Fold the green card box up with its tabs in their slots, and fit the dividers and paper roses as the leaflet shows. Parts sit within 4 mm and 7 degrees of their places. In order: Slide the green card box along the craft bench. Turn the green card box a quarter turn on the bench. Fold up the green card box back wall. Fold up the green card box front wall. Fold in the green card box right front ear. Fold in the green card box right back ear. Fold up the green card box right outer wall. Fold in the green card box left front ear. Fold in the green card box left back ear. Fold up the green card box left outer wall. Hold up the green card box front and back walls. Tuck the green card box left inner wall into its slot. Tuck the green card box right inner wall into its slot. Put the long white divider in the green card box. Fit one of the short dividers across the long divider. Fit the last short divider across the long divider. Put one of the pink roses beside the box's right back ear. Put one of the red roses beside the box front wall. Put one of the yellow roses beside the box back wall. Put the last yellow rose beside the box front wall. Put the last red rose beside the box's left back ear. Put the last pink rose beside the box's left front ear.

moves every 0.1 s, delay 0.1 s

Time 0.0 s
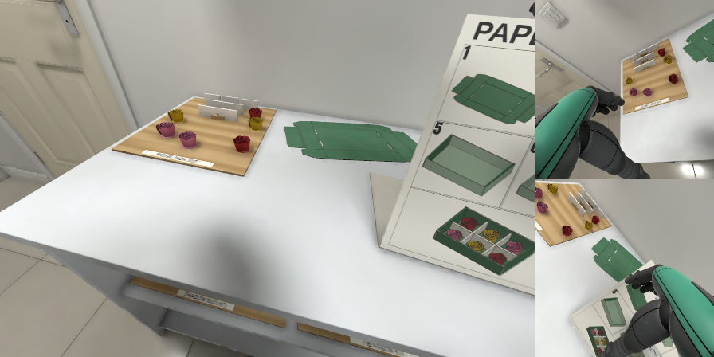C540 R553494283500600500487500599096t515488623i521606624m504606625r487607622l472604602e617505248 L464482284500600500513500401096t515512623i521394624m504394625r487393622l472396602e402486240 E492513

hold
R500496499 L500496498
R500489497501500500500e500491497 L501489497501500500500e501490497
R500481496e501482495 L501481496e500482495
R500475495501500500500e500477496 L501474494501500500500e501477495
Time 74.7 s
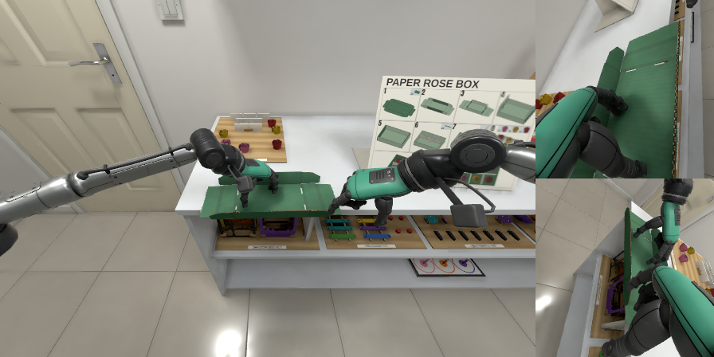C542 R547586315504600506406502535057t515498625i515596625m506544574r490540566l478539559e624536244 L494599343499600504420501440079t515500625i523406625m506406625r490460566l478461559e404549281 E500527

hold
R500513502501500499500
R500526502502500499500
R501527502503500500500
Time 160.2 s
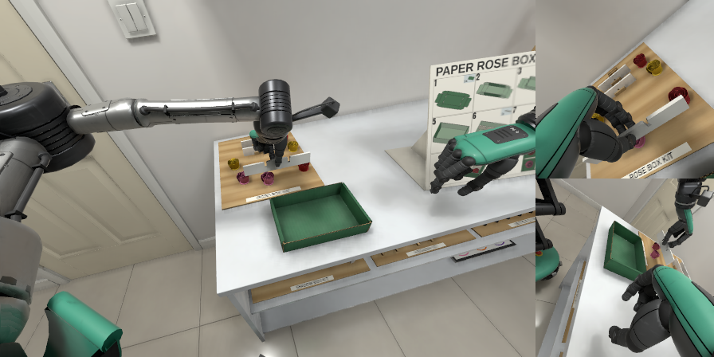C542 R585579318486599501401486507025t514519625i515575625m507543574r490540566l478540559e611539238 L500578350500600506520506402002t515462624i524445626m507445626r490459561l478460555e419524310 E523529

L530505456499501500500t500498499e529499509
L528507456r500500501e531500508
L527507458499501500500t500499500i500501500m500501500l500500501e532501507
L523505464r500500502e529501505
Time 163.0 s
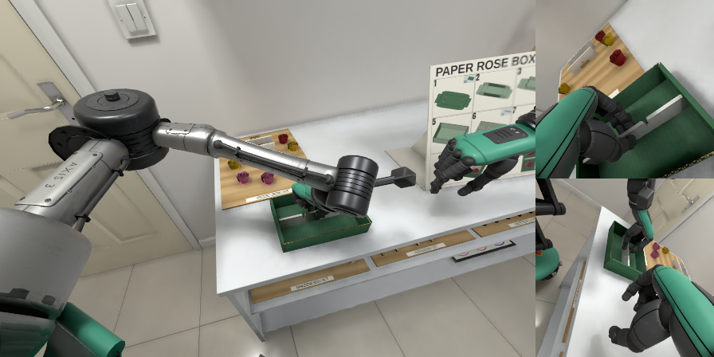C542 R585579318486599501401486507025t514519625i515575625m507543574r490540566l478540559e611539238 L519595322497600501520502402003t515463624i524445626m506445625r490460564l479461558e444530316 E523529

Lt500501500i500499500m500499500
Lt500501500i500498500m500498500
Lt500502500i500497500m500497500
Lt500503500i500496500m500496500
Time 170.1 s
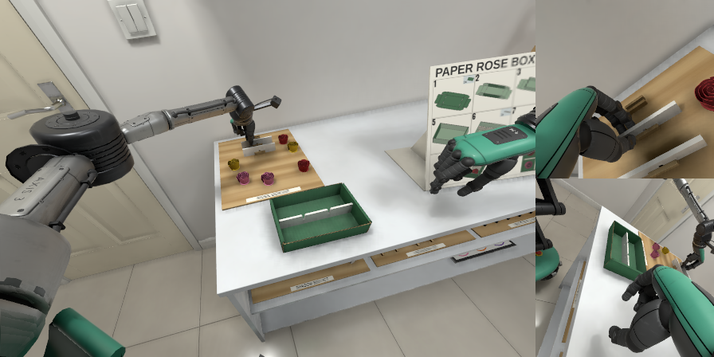C542 R585579318486599501401486507025t514519625i515575625m507543574r490540566l478540559e611539238 L474594407499600506522506403003t515462624i524444625m506444625r490460566l479461560e427535314 E523529

Lt501490496i499505498m499505498r500500497
Lt501490497i499506498r500500497l501499497
Lt501489497m500506498r500500497
L500498500r500500497l501499498
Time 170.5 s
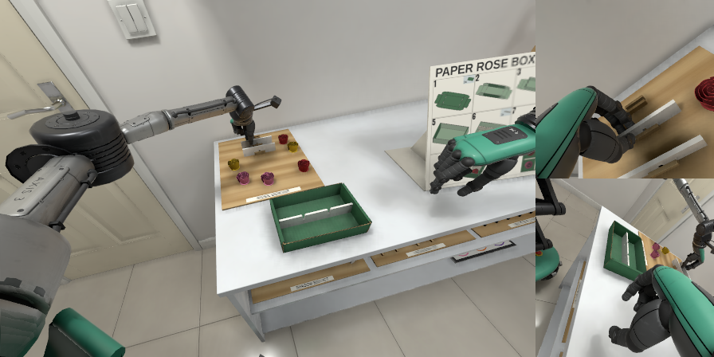C542 R585579318486599501401486507025t514519625i515575625m507543574r490540566l478540559e611539238 L474594407499600506522506403001t515461623i523445625m506445624r490460562l479461556e427535314 E523529

L500493500t501490497m500505498r500500497l500500498
L500488500t501492497i499504498m500504498l500500498e500491500
L500484500t501494498i499503499m500503499r500499497l500500498e500489500
L500482499t500495498m500502499l500499498e499493500
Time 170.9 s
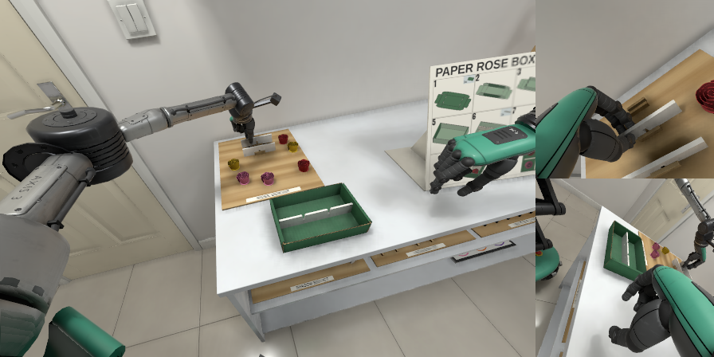C542 R585579318486599501401486507025t514519625i515575625m507543574r490540566l478540559e611539238 L474592407499600506522506403001t515461624i523445625m506445625r490460559l479460553e427533314 E523529

L500481499t500496499
L499480500i500503499r499498500
L499487500l500500501
Li500502499r500499501
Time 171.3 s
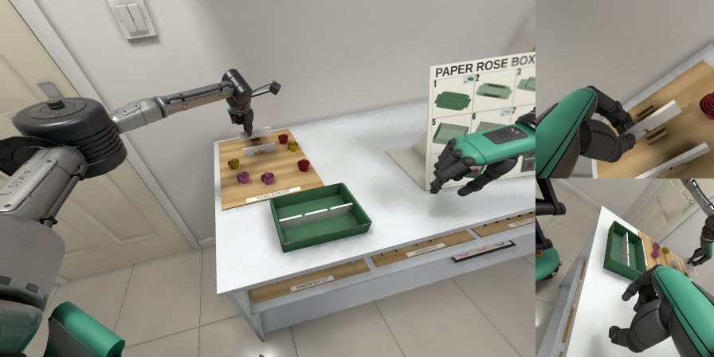C542 R585579318486599501401486507025t514519625i515575625m507543574r490540566l478540559e611539238 L474584407499600506522506403002t515462624i523445625m507445625r490458557l478459551e427530313 E523529

Lt500496498
Lm500502499
Lt500497499l501500501
Lt501494498i499503499m499503499
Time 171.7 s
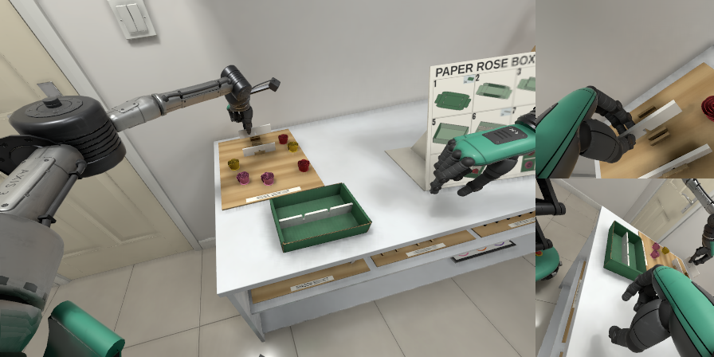C542 R585579318486599501401486507025t514519625i515575625m507543574r490540566l478540559e611539238 L474583407499600506522506403002t515462624i524445625m507445625r490458558l478459552e427530313 E523529

L500499500t501490497i499504499m499504498l500500499
Lr500500499
Li499505498r500500498
Ll500499499
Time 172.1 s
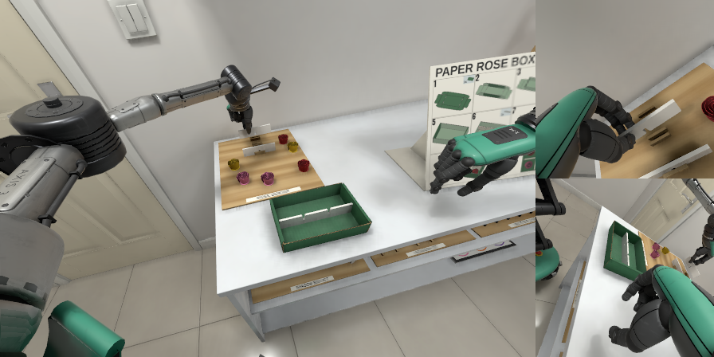C542 R585579318486599501401486507025t514519625i515575625m507543574r490540566l478540559e611539238 L474583407499600506522506403001t515461623i523445625m506446625r490458558l478459552e427530313 E523529

Lt501492497
Lt501493498i499504499r499499499
L503499490500504500500
L510497473500510500500
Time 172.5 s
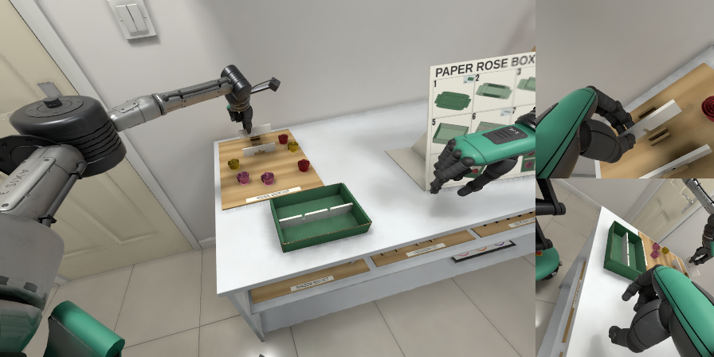C542 R585579318486599501401486507025t514519625i515575625m507543574r490540566l478540559e611539238 L474583407499600506522506403001t515461623i523445625m506446625r490457556l478458551e427530313 E523529

L514495460500515500500
L515494455500517500500m500503499
L516495454499518500500t500494498e473496487
L517496455499518500500e476497487
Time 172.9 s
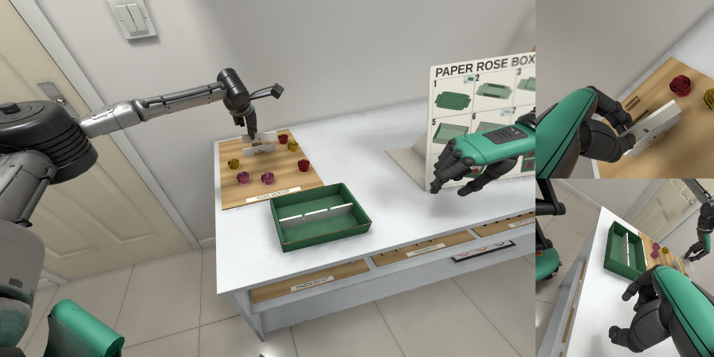C542 R585579318486599501401486507025t514519625i515575625m507543574r490540566l478540559e611539238 L480581393500600507502507400001t515462624i523445625m506446625r489457556l478458551e415529309 E523529

L518496455499518500500t500495499i500503499m500502499e481498489
L519494455499518500500r500500501
L519494456499518500500t500495499r500501501l501501501
L519496459500518500500t500496499i500502499r500501502
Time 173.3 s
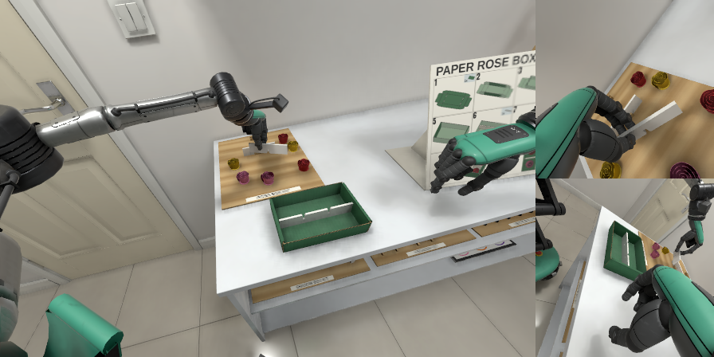C542 R585579318486599501401486507025t514519625i515575625m507543574r490540566l478540559e611539238 L488579373501600506476506403002t515462624i523446625m506445625r489457556l478458551e406528304 E523529

L519497462500519500500t500497499i500501499m500501499l501501502
L519499465499519500500t500498499r500501502l501501502
L519500468499518500500m500501500r500501503l501501502
L519500471499518500500t501497499m500502500e498499499
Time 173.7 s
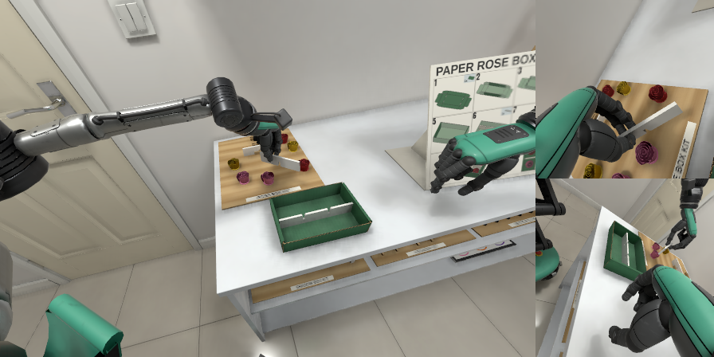C542 R585579318486599501401486507025t514519625i515575625m507543574r490540566l478540559e611539238 L496578356502600506450507414003t515462624i524445625m506445625r490458558l479459553e402529301 E523529

L519501474499518500500t501494498i499503499m500504498r500500501e502497501
L520503477500518499500t501493498r500499498l500499499e503498502
L521504479500518499500l500499498
L521505482499517500500i499504499r500499497
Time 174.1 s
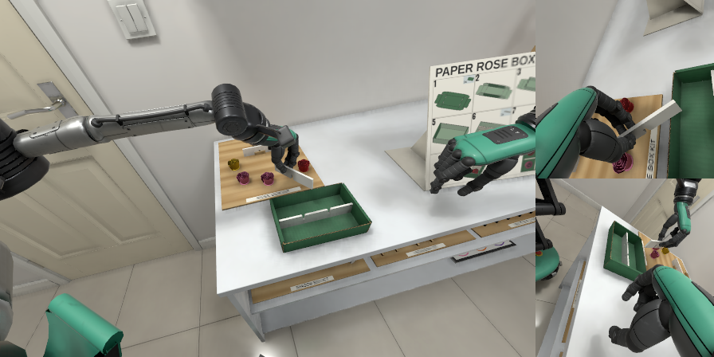C542 R585579318486599501401486507025t514519625i515575625m507543574r490540566l478540559e611539238 L505579345504600505428507431002t515462624i524445625m507446625r490458560l479460554e403528302 E523529

L522504484500517500500t501493498l500499498
L522504484500518500500r500499498
L522503484500518500500
L522503484500517499500
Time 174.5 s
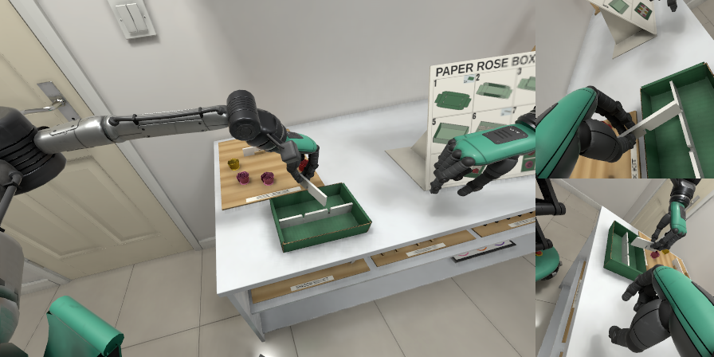C542 R585579318486599501401486507025t514519625i515575625m507543574r490540566l478540559e611539238 L514581337505600504412506452002t515462624i523446625m507446625r490457557l478458551e408529305 E523529

L521503483500517499500t500494498i500503499m499502499
L520503483500516500500t500495498
L515502487500512500500r500500501e513498506
L507501494l501500501
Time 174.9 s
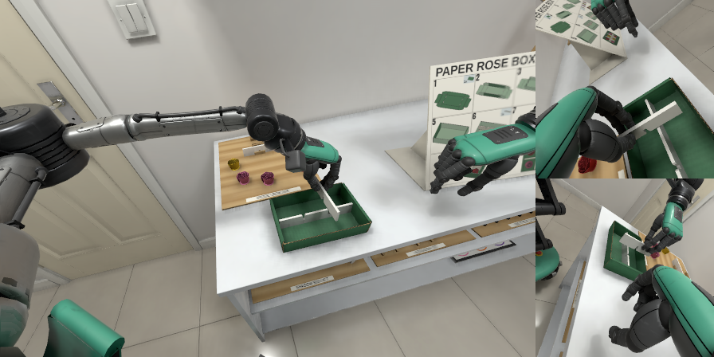C542 R585579318486599501401486507025t514519625i515575625m507543574r490540566l478540559e611539238 L524582330506600503403506476002t515462624i524446625m506445625r490457556l478458551e414530309 E523529

Lt501493498i499503499m500503499
Lt501492498i499504499m500504499r500500499
Ll500500499
hold
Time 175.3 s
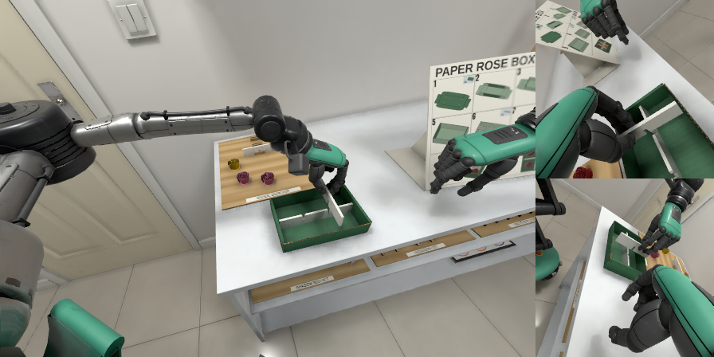C542 R585579318486599501401486507025t514519625i515575625m507543574r490540566l478540559e611539238 L525583328506600502402506481002t515462624i524446625m506445625r490457557l479458552e416529310 E523529

L500500500t501494499i499503499m500503499
L501503501499500500500t501496499i499502499m500502499r500500501l500500501
L503506502498499500500t501497499m500501499r500501502l501501502
L502507501t500498499i500501499r500501503l501501503
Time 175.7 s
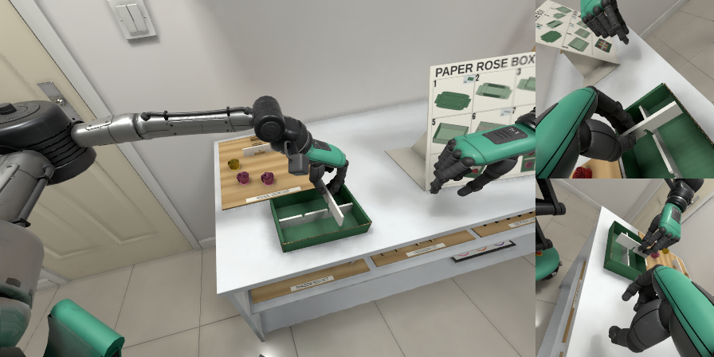C542 R585579318486599501401486507025t514519625i515575625m507543574r490540566l478540559e611539238 L526583328506600502402506481002t515462624i523446625m506445625r490457556l478458551e416529310 E523529

L500507501t500499500r500501503l501501503
L499509500i500501500m500501500r500501503l500501503
L499512500t500496499i500502500
L500512500
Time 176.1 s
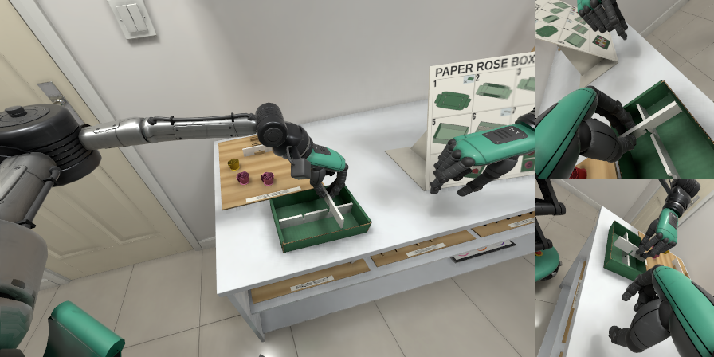C542 R585579318486599501401486507025t514519625i515575625m507543574r490540566l478540559e611539238 L526587329506600501402506480003t515463625i524445625m506445625r490459560l479460555e417531310 E523529

L500511500m500502499
L500510500t500497499
L500509500t500498499r500500501
L500507500m500501500l501500501
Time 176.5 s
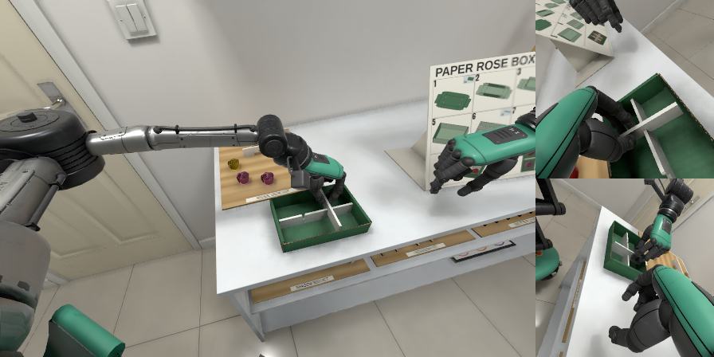C542 R585579318486599501401486507025t514519625i515575625m507543574r490540566l478540559e611539238 L526592329506600500402506480003t515463624i524446625m506445625r490459561l478460556e417533310 E523529

L500506500t501499500i499501500r500500502
L500504500l500500501
L500503500l500500501
Lt500498500
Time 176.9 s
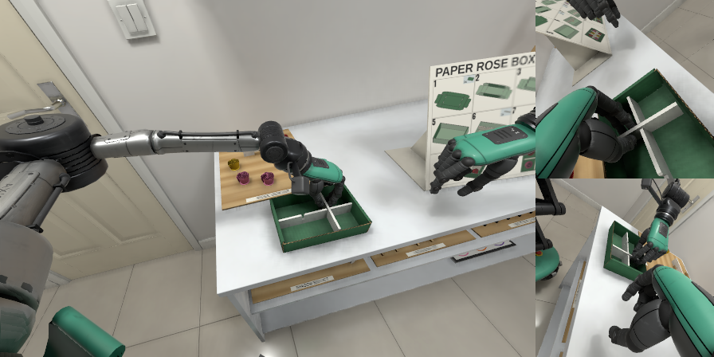C542 R585579318486599501401486507025t514519625i515575625m507543574r490540566l478540559e611539238 L526595329506600501402506480004t515464625i523446626m506445626r490459563l479460557e418534310 E523529

Lt500499500
Li500501500
Lt500501500i500499500m500499500
Lt500502500i500498500m500498500
Lt500502500i500497500m500497500
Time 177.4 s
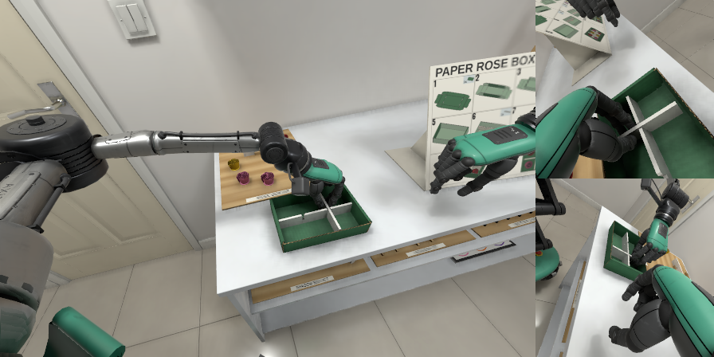C542 R585579318486599501401486507025t514519625i515575625m507543574r490540566l478540559e611539238 L526595329506600501402506480005t515464625i523445626m506445626r490459563l479460558e418534311 E523529

Lt500503500i500496500m500496500
Lt500507500i500491500m500492500r500500501l500500501
Li500491500m500492500r500500502
Ll500500501
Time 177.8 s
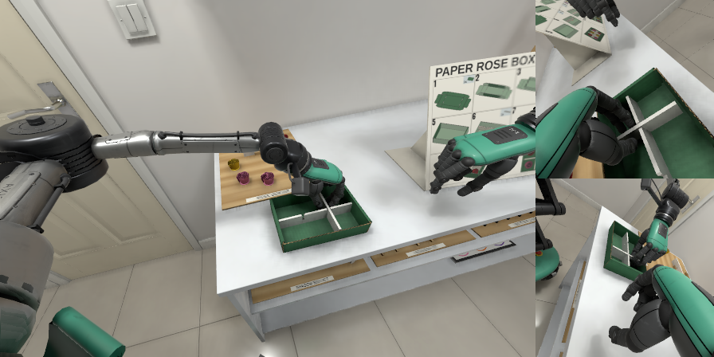C542 R585579318486599501401486507025t514519625i515575625m507543574r490540566l478540559e611539238 L526595329506600501402506480017t515469625i523438626m506438625r490459564l479460558e418534310 E523529

Lr500501501
Lr500501501l500501501
hold
L500498500
L500493500
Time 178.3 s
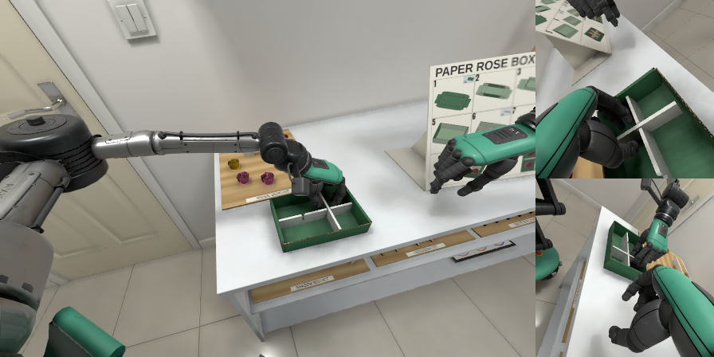C542 R585579318486599501401486507025t514519625i515575625m507543574r490540566l478540559e611539238 L526595329506600501402506480023t515472625i523434626m506434626r490460566l478461559e418534310 E523529

L500488499
L500485499
L500482500e498491499
L500479500e499489499
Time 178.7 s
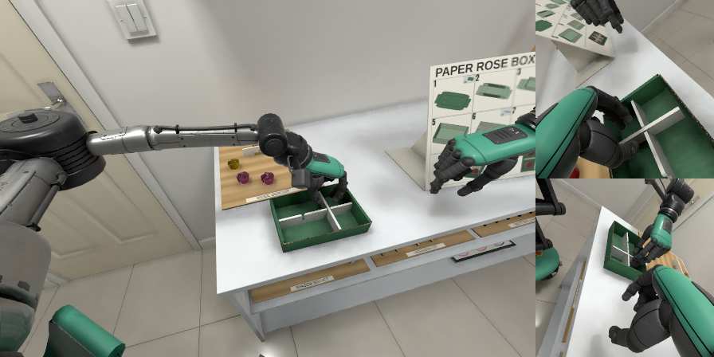C542 R585579318486599501401486507025t514519625i515575625m507543574r490540566l478540559e611539238 L526591329506600501402506480023t515472625i523434626m506434626r490460566l478461560e417533310 E523529

L500478499
L500485499
hold
hold
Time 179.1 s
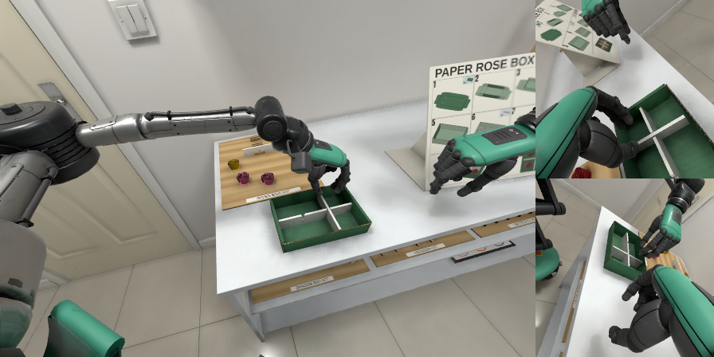C542 R585579318486599501401486507025t514519625i515575625m507543574r490540566l478540559e611539238 L526583329506600501402506480023t515472625i523434626m506434626r490460566l478461560e417530310 E523529

hold
L490498505500492500500
L481496510500485500500
L478495512500482500500
L479496512500482500500
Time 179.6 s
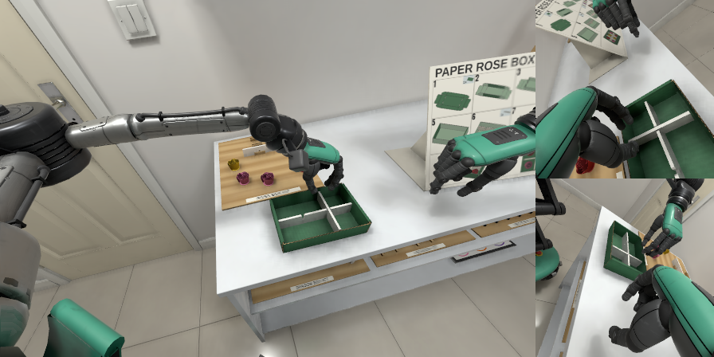C542 R585579318486599501401486507025t514519625i515575625m507543574r490540566l478540559e611539238 L522582331506600501405506469023t515472625i523434626m506434626r490460566l478461560e413529308 E523529

L479496512500482500500
L479495511500483500500
L479495511500483500500
L478497513500482501500e490496493
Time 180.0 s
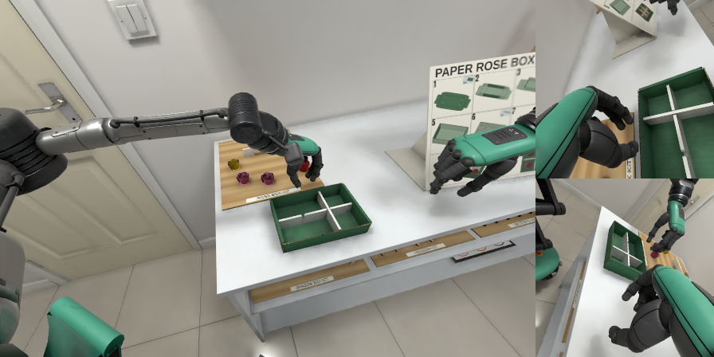C542 R585579318486599501401486507025t514519625i515575625m507543574r490540566l478540559e611539238 L513580336506600503417506444023t515472625i523434626m506434626r490460566l478461560e406529304 E523529

L479497515500482501500
L480497518500483501500
L482498521500483501500
L483500523500482501500
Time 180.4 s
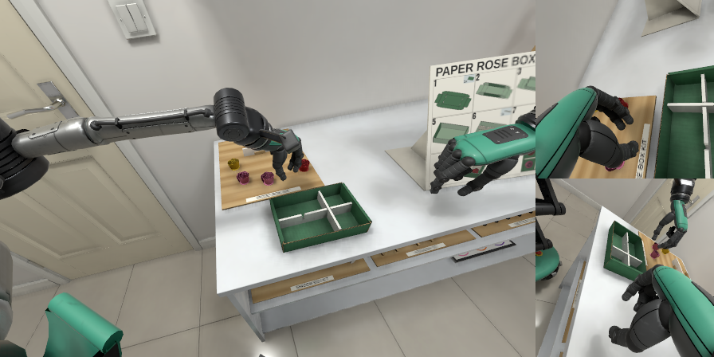C542 R585579318486599501401486507025t514519625i515575625m507543574r490540566l478540559e611539238 L504579343505600504435506424023t515472625i523434626m506434626r490460566l478461560e402528301 E523529

L483501525500482500500
L484501528500482500500
L484501531501483501500
L483502534501483501500e509498506
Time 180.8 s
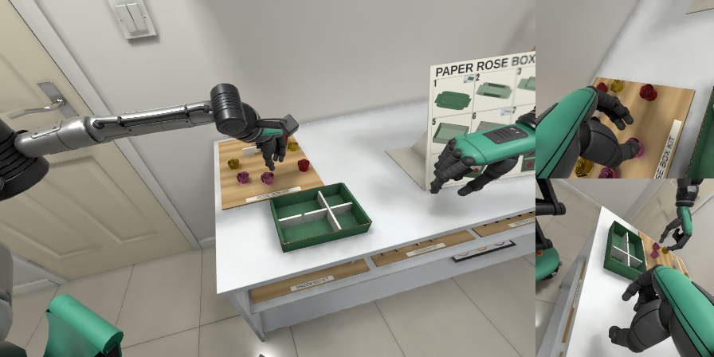C542 R585579318486599501401486507025t514519625i515575625m507543574r490540566l478540559e611539238 L496579354503600504458505409023t515472625i523434626m506434626r490460566l478461560e403528302 E523529

L483504537500482500500e511497507
L483504539500482500500
L483504540500482501500
L483505540501482501500
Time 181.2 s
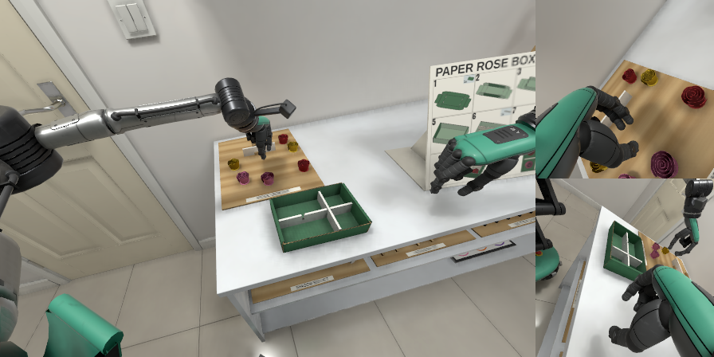C542 R585579318486599501401486507025t514519625i515575625m507543574r490540566l478540559e611539238 L489581371502600505484505401023t515472625i523434626m506434626r490460566l478461560e407528305 E523529

L483504540501483500500
L482503538501483500500
L485502533501485500500
L489501525501488500500e516498507
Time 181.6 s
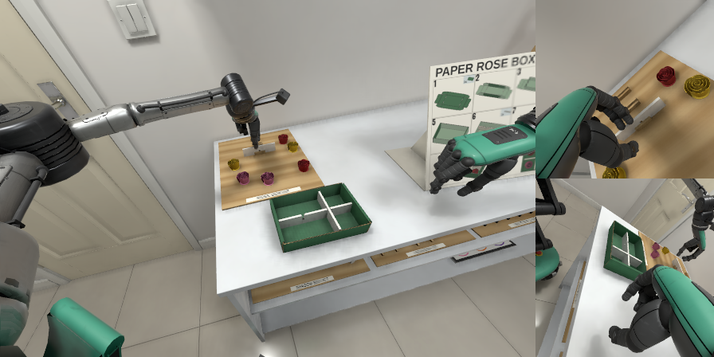C542 R585579318486599501401486507025t514519625i515575625m507543574r490540566l478540559e611539238 L481583388500600505510505401023t515472625i523434626m506434626r490460566l478461560e415529309 E523529

L494501514500493500500
hold
hold
hold
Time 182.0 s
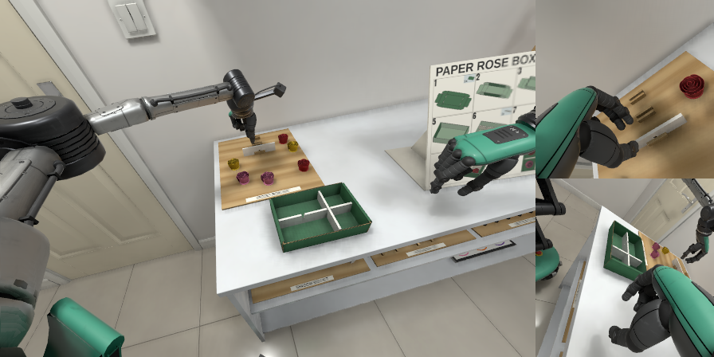C542 R585579318486599501401486507025t514519625i515575625m507543574r490540566l478540559e611539238 L478583395500600504522504402023t515472625i523434626m506434626r490460566l478461560e420528311 E523529

L498512499501500501500
L497524500
L498527500
L499522500
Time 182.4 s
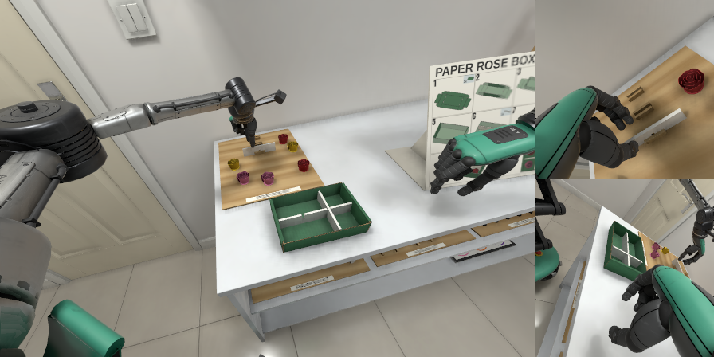C542 R585579318486599501401486507025t514519625i515575625m507543574r490540566l478540559e611539238 L477589395499600505522505403023t515472625i523434626m506434626r490460566l478461560e420531311 E523529

L499513499
hold
L500500500
L500500500t500495500i500504500m500503500
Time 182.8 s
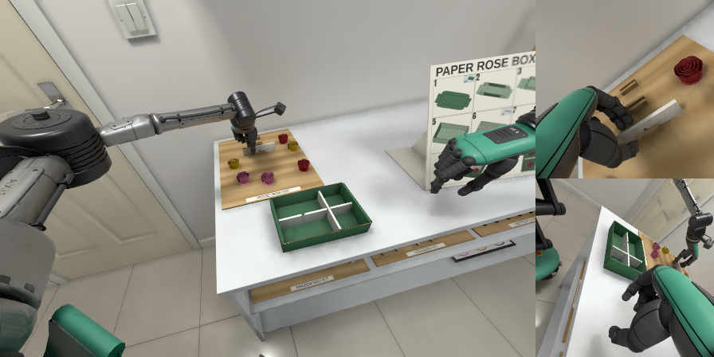C542 R585579318486599501401486507025t514519625i515575625m507543574r490540566l478540559e611539238 L477595395499600505522506403023t515472625i523434626m506434626r490460566l478461560e420533311 E523529

Lt500493500i500506500m500506500
Li500506500
Lt500494500i500507500m500506500
Lt500496499i500503499m500502499
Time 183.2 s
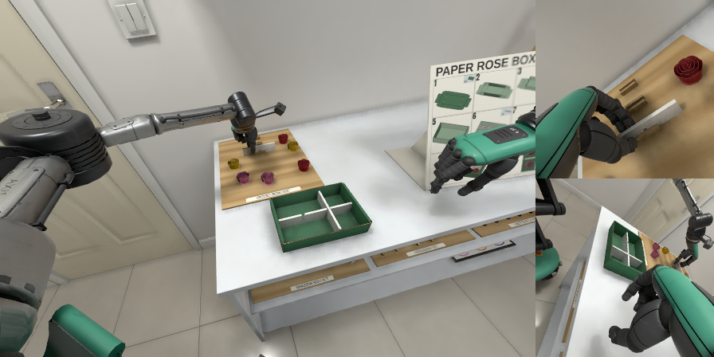C542 R585579318486599501401486507025t514519625i515575625m507543574r490540566l478540559e611539238 L477595395499600505522506403011t515466625i523440626m506440626r490460566l478461560e420533311 E523529

Lt501487496i499507498m500506498r500499498l501499498
Lt500497499i500502499m500502499r499500500l501500500
Lt500492498i500505499m500504499r500500499l500500499
Lt501487495i499507497m499506497r500500497l500500497
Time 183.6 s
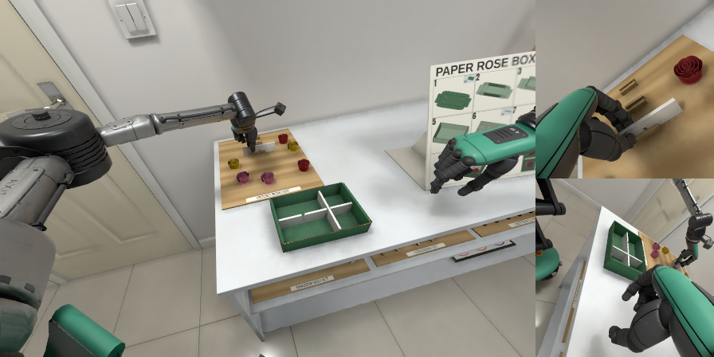C542 R585579318486599501401486507025t514519625i515575625m507543574r490540566l478540559e611539238 L477595395499600505522506403002t515461624i523444625m507443625r490460565l479461558e420533311 E523529

Li499507498l501500497
L500498500t501490496i499506498m499504498r500500497l501499497
L500493500t501491497i499505499m500504499r500500497l501499498
L500488500t501492497m500503499l500499498
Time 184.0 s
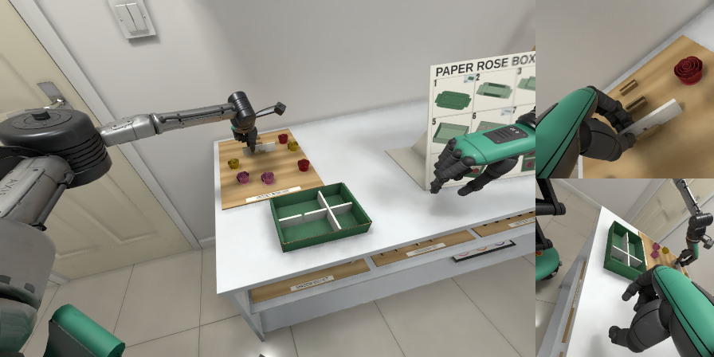C542 R585579318486599501401486507025t514519625i515575625m507543574r490540566l478540559e611539238 L477594395499600505522506403001t515460624i524445625m506444624r490460562l479460555e420533311 E523529

L500485500r500500497l500500498
L500483500t501493498i499504498l500500498e499491499
L500480500t501494498m500502499r500499498l500499498
L501480500t501495499i500503499
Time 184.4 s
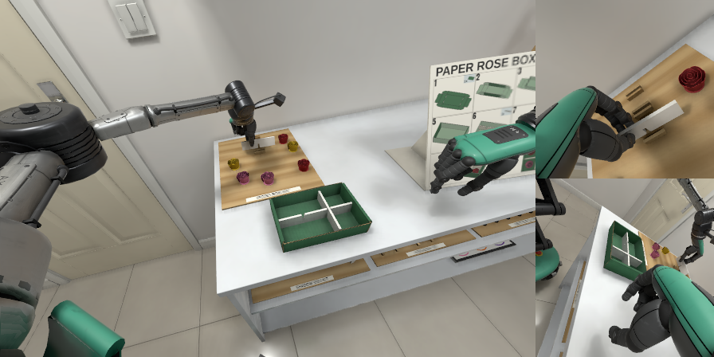C542 R585579318486599501401486507025t514519625i515575625m507543574r490540566l478540559e611539238 L477588395499600505522506403002t515461624i523445625m506444625r490460559l479460553e419530311 E523529

L500488500
Lt501494498r499498499
L500499500
L500499500t500496498i499502499m500501499r500499500l500500501
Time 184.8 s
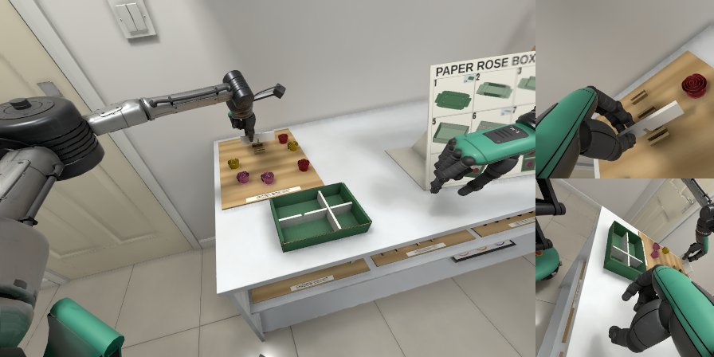C542 R585579318486599501401486507025t514519625i515575625m507543574r490540566l478540559e611539238 L477583395499600505522506403002t515461624i524445625m506444625r490458557l479459552e419529311 E523529

L501499497500502500500t500497499m500501500r500500501
L505497482500508500500t501496499r500501502l500501502
L509495466500514499500t501492498i499503499m500503499
L511495456500517499500i499504499r500500499l500500499
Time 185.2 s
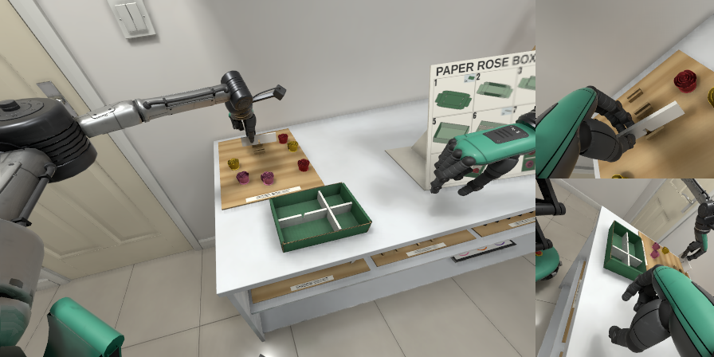C542 R585579318486599501401486507025t514519625i515575625m507543574r490540566l478540559e611539238 L478582390499600506514506401002t515461624i523445625m506444625r490458559l478460553e417528310 E523529

L510495452500519500500r500499498e472499484
L510495452500519500500t501494498e474497483
L511495453499519500500t501495499i500503499m500502499
L511495455499519499500t501497499i500502499r500500501l501500501
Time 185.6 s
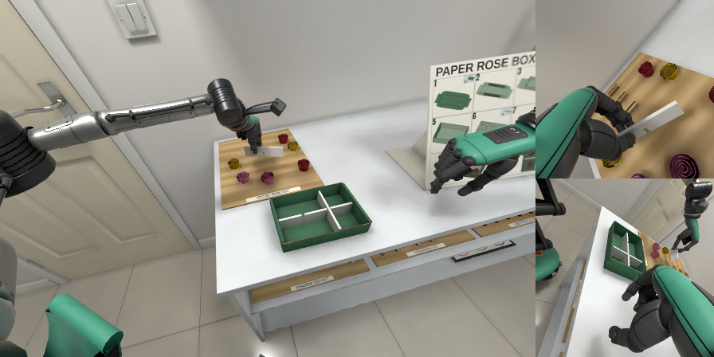C542 R585579318486599501401486507025t514519625i515575625m507543574r490540566l478540559e611539238 L483581370501600506486507401002t515461624i523445625m507444625r490458557l478459552e405528303 E523529

L511496457499519499500m500501499
L511496460499519500500t500498499i499501499r500501502l501500502
L513496464499520500500r500501503l500501502
L514498469499520499500t501495499i499502500r500501502
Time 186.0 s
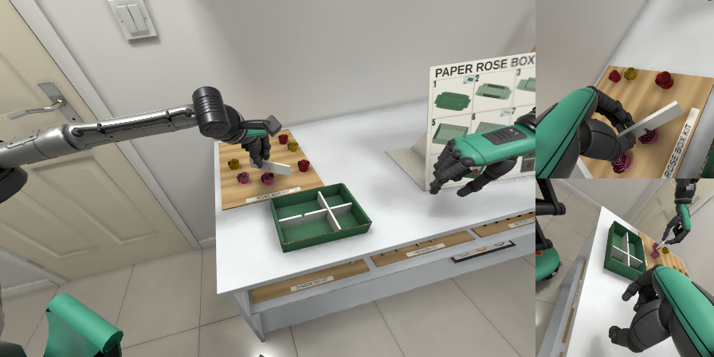C542 R585579318486599501401486507025t514519625i515575625m507543574r490540566l478540559e611539238 L488579352503600505459506409003t515462624i523445625m507444624r490458559l479459554e397530297 E523529

L515500474500519499500t501492497i500504499m499503499r499500500
L515501478500519500500t501491497i499505498r500499498l501499498
L514502479499519500500t501493497i499505498r500499497
L514502481499518499500t501494498i499504499m500503499
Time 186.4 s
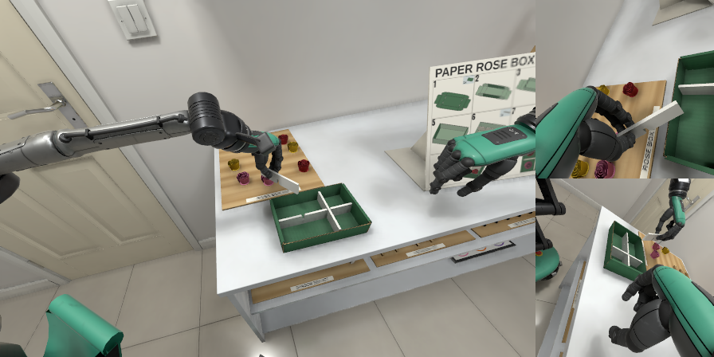C542 R585579318486599501401486507025t514519625i515575625m507543574r490540566l478540559e611539238 L495579341505600504434506425001t515460624i523445625m506444625r490458559l479460553e395530295 E523529

L515502483500518499500t501493498r500499498l500499498
L516504484500519499500t501492498r500499498e504496504
L516505485500519499500e505498505
L515504486500519499500t501494498e507500506
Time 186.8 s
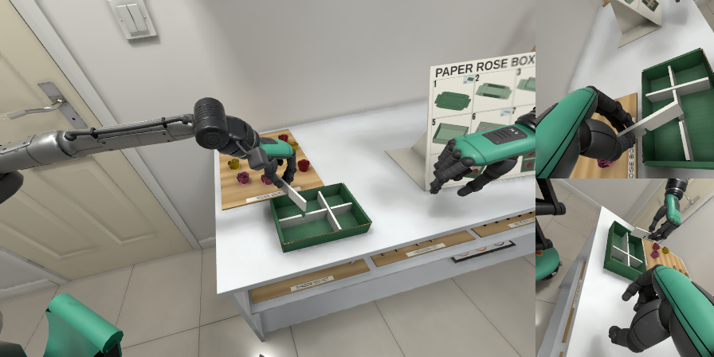C542 R585579318486599501401486507025t514519625i515575625m507543574r490540566l478540559e611539238 L501580334506600503416507446002t515461624i523445625m506444625r490457557l478458551e396530296 E523529

L515505486500518500500t501495498m500502499
L515504486500518500500t501497499i500503499m500501500r500501501l500501501
L514503486499517499500i500502499r500501502l500501502
L509501491500510499500r500501503l501501503
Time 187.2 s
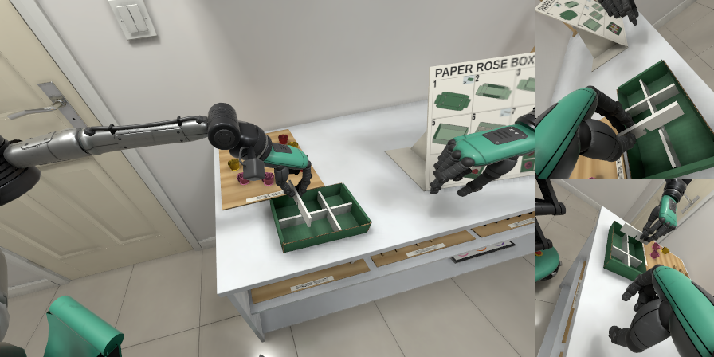C542 R585579318486599501401486507025t514519625i515575625m507543574r490540566l478540559e611539238 L508583327507600501404507472002t516461624i524445625m506444625r490458557l478459552e400530299 E523529

hold
hold
hold
hold
